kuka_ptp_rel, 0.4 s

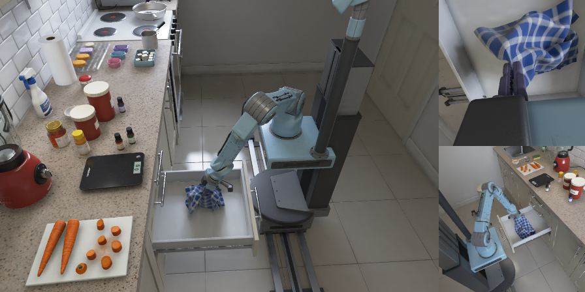R joints -59 59 -24 114 -15 -9 69, 481 292 638, 41 0 -91, 1 -100 0, 3. Torso joints 419. Base. Camera 460 1219 1763, -4 -74 -67, -100 5 0

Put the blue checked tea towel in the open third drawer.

PTP_REL {A1 -3.07, A2 9.94, A3 1.70, A4 -12.49, A5 3.46, A6 5.19, A7 0.97}
GRIP(0.0)
